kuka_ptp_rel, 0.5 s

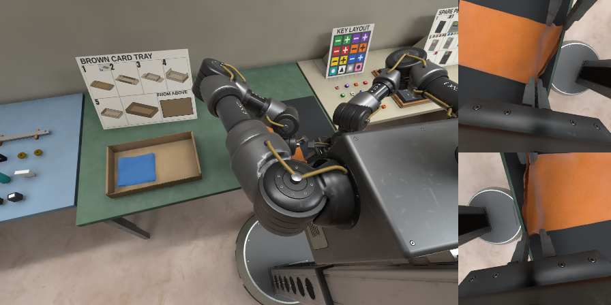R joints 77 7 -117 126 -65 -38 109, 310 -44 819, 10 21 -97, 99 7 11, 22. L joints 80 15 -119 133 -60 -41 112, 319 83 837, 13 -25 -96, -99 -7 -11, 3. Torso joints 775. Base. Camera -16 389 1606, 47 -12 -88, -18 -98 4

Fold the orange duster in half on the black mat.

R: PTP_REL {A1 2.49, A2 -3.14, A3 0.96, A4 -1.09, A5 -3.24, A6 9.18, A7 4.57}
R: GRIP(46.4)
L: PTP_REL {A1 2.02, A2 2.68, A3 1.99, A4 -1.23, A5 1.99, A6 7.34, A7 -3.11}
L: GRIP(5.1)
